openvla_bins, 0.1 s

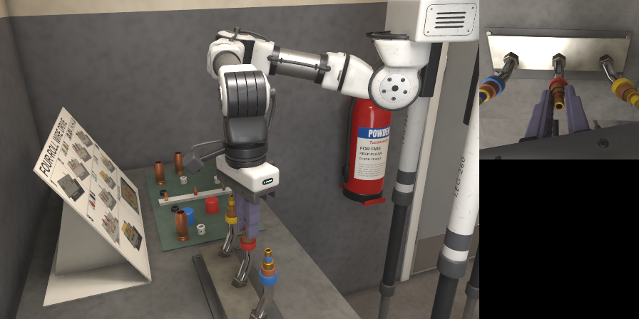R 14 112 638, 3 92 39, -54 -31 78, 16. Base. Camera 494, -3 -92 -38

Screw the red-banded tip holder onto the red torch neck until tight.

128 128 128 128 164 144 23 128 128 128
